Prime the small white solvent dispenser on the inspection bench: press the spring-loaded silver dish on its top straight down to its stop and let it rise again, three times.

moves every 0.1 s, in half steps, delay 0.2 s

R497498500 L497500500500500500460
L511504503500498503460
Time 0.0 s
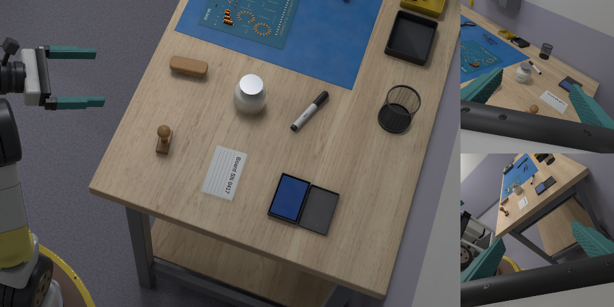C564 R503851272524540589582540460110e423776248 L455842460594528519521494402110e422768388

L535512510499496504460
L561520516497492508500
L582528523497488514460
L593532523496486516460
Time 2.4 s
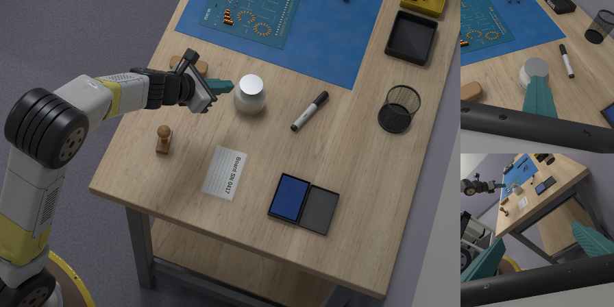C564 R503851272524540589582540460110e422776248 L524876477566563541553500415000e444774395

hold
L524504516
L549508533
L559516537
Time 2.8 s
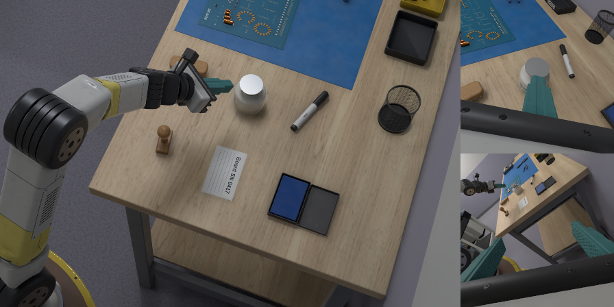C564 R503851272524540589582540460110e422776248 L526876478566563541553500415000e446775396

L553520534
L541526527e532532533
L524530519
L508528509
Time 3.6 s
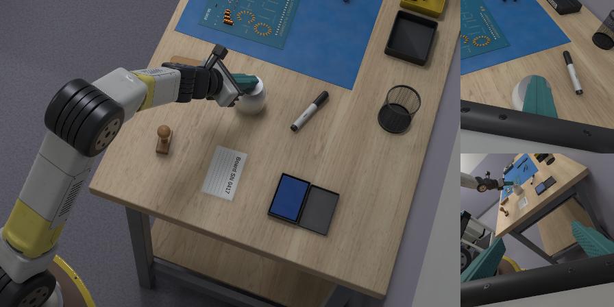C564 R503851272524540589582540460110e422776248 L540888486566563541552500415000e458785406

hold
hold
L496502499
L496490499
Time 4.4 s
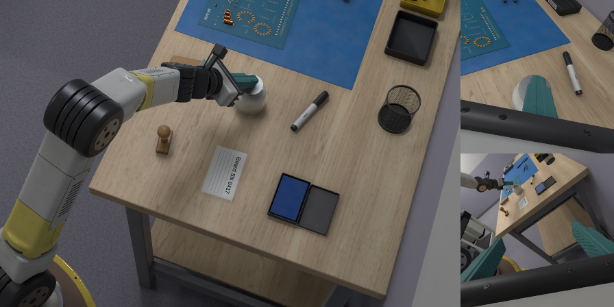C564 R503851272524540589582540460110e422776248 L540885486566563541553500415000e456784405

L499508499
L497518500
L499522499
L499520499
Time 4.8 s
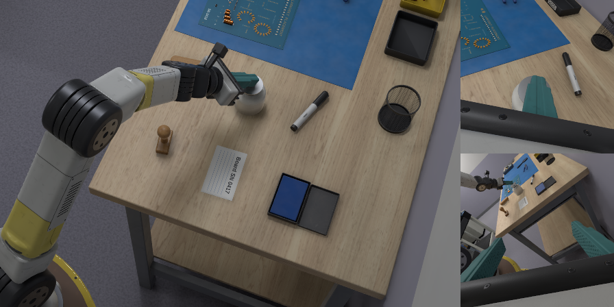C564 R503851272524540589582540460110e422776248 L540886486566563541553500415000e457784405

L496512499
hold
L496500499
L497490500
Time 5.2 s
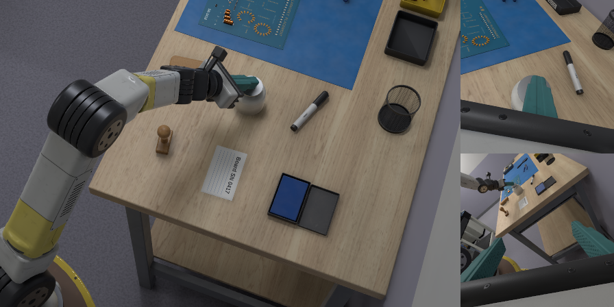C564 R503851272524540589582540460110e422776248 L540888486567562541553500415000e458785406

L497480500
L497476500
L497482500
L497494500
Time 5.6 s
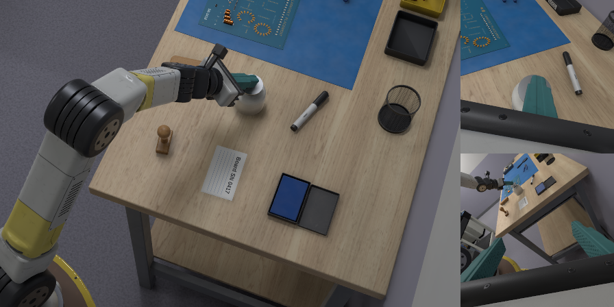C564 R503851272524540589582540460110e422776248 L540884486566563541553500415000e456784405

L499508499
L499518499
L497520497
L496520499
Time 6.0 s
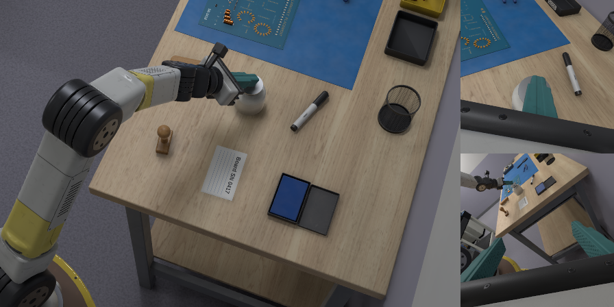C564 R503851272524540589582540460110e422776248 L540886486566563541553500415000e457784405

hold
L496510499
hold
hold
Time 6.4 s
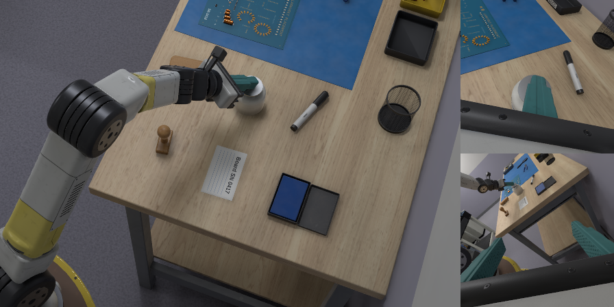C564 R503851272524540589582540460110e422776248 L540888486567562541553500415000e458785405

L497498500
L497486500500500503540
L497468500500500500540
L494454497500500500540
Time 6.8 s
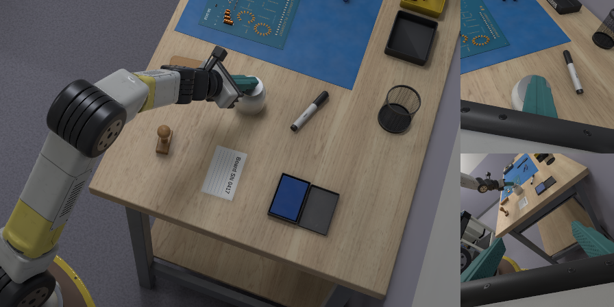C564 R504851272524540589582540460110e422776248 L540887486566563541553500415000e458784405

L485440493500500500540
L475432483500500500540
L459430476500500500540
L449436468500500500540
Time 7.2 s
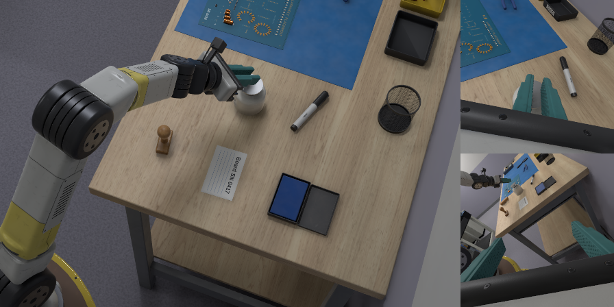C564 R503851272524540589582540460110e422776248 L536873484566563541553500415047e450779400

L448448467500500500540
L454460470500500500534
L470478481
hold
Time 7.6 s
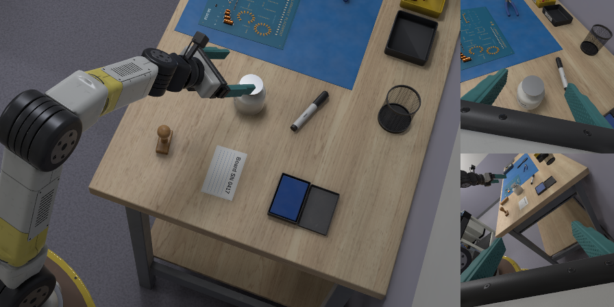C564 R503851272524540589582540460110e422776248 L527863478566563541553501415110e440771391

hold
hold
hold
hold
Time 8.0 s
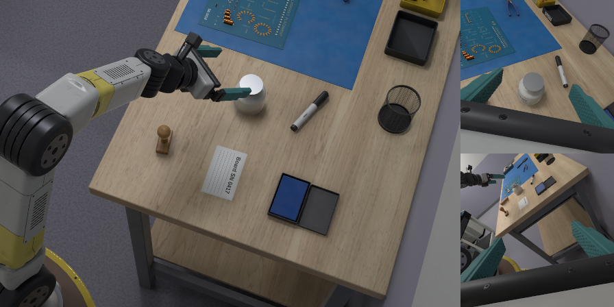C564 R503851272524540589582540460110e423776248 L526863478566563541553500415110e439771390

hold
hold
hold
hold
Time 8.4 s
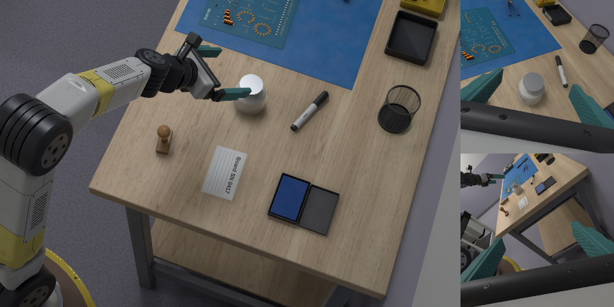C564 R503851272524540589582540460110e422776248 L526863478566563541553500415110e439771390

hold
hold
hold
hold
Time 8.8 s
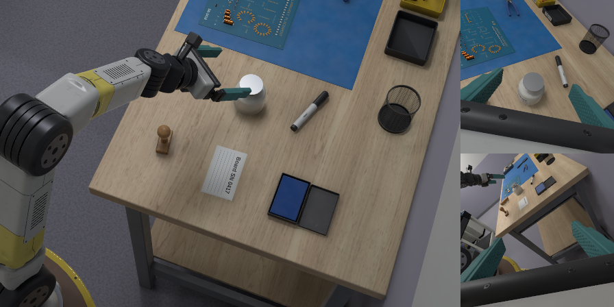C564 R503851272524540589582540460110e422776248 L526863478566563541553500415110e439771390

hold
hold
hold
hold
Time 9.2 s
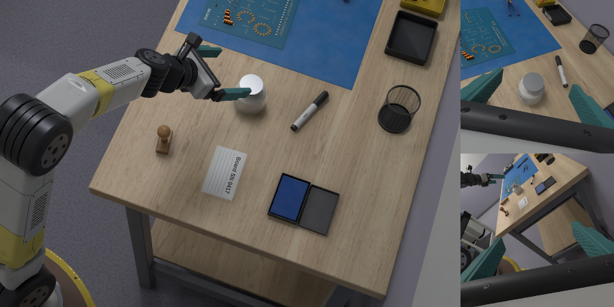C564 R503851272524540589582540460110e422776248 L526863478566563541553500415110e439771390

done
